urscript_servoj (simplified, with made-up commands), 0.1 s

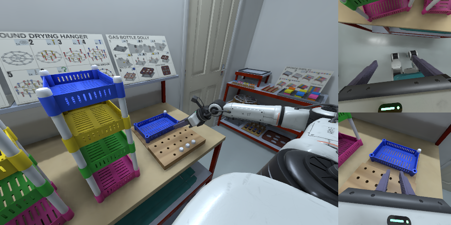R joints 99 109 -110 108 -95 32 -3, 456 -554 113, 74 2 -67, 3 -100 1, 34. L joints 101 36 -71 130 -67 103 -81, 281 117 232, 0 0 -100, 0 -100 0, 128. Torso joints 357. Base. Head -51 30. Camera 127 -70 531, 55 -67 -50, -77 -63 0
right: servoj([1.7232, 1.9004, -1.9209, 1.8857, -1.6500, 0.5534, -0.0513])
right: rq_move(187)
left: servoj([1.7611, 0.6280, -1.2472, 2.2763, -1.1618, 1.7902, -1.4217])
left: rq_move(0)
set_torso([0.357])
set_base([0.000, 0.000, 0.0000])
set_head([-0.8841, 0.5229])

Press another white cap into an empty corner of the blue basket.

right: servoj([1.7531, 2.0022, -1.9403, 1.9158, -1.3931, 0.6335, -0.4409])
left: servoj([1.7657, 0.6263, -1.2442, 2.2729, -1.1564, 1.7931, -1.4211])
set_torso([0.355])
